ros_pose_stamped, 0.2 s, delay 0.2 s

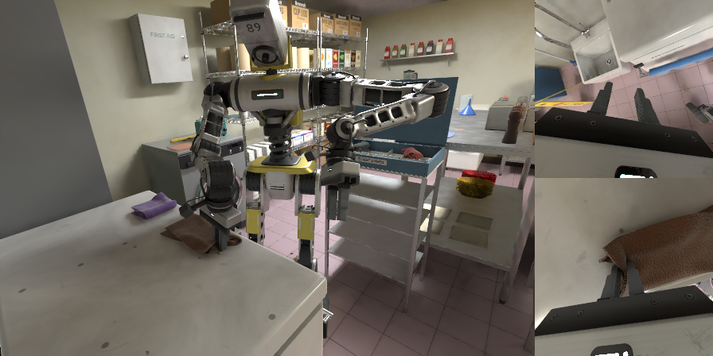R 508 -34 866, -7 -17 -98, -43 -89 19, 14. L 459 262 954, 49 -1 -87, -76 -49 -43, 40. Base. Camera 1042 289 1266, -89 -30 -34, -29 95 -6
right_pose: {position: {x: 0.5080, y: -0.0342, z: 0.8662}, orientation: {x: 0.971, y: -0.221, z: -0.017, w: 0.092}}
right_gripper: {position: 0.0138}
left_pose: {position: {x: 0.4593, y: 0.2623, z: 0.9543}, orientation: {x: -0.834, y: 0.490, z: -0.222, w: 0.126}}
left_gripper: {position: 0.0399}
base: {forward: 0.0000, left: 0.0000, turn_left: 0.000}

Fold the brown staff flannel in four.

right_pose: {position: {x: 0.5064, y: -0.0385, z: 0.8633}, orientation: {x: 0.971, y: -0.221, z: -0.017, w: 0.092}}
right_gripper: {position: 0.0079}
left_pose: {position: {x: 0.4596, y: 0.2623, z: 0.9541}, orientation: {x: -0.834, y: 0.489, z: -0.222, w: 0.126}}
base: {forward: -0.0002, left: 0.0000, turn_left: 0.000}
